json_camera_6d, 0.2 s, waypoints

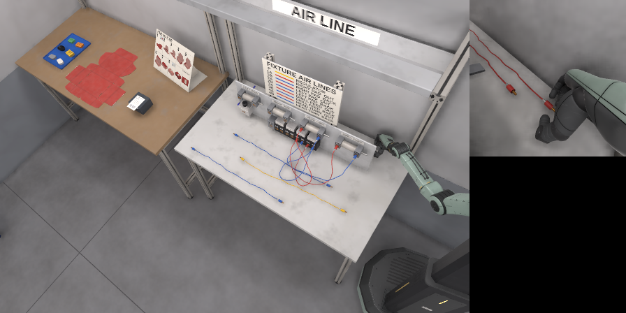R 835 -46 2114, -19 42 89, 22 -86 46, 28, tips 22 23 129, 22 89 131, 8 53 89, -13 48 79. Base. Camera 1925, -15 -49 -86
{"arm": {"position": [0.835, -0.046, 2.114], "rotation": [-0.957, -0.280, -0.069, 0.219, -0.861, 0.459], "gripper": 0.028, "thumb": [0.022, 0.023, 0.129], "index": [0.022, 0.089, 0.131], "middle": [0.008, 0.053, 0.089], "ring": [-0.013, 0.048, 0.079]}, "base": [0.000, 0.000, 0.000]}

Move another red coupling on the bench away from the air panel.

{"arm": {"position": [0.837, -0.042, 2.121], "rotation": [-0.957, -0.280, -0.069, 0.219, -0.861, 0.458], "gripper": 0.029, "thumb": [0.022, 0.024, 0.129], "index": [0.022, 0.089, 0.131], "middle": [0.008, 0.052, 0.089], "ring": [-0.013, 0.048, 0.079]}, "base": [0.000, 0.000, -0.001]}
